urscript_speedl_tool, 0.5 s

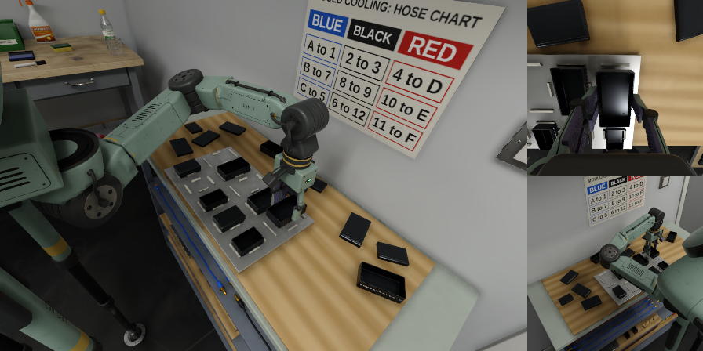R 94 459 418, 0 100 0, 62 0 -78, 52. Base. Camera 1392, 5 65 76, 100 -7 0

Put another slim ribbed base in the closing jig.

speedl(in_tool([0.000, 0.000, 0.058, 0.00, 0.00, 0.00]), a=5)
rq_move(164)
set_base([0.000, 0.000, 0.000])
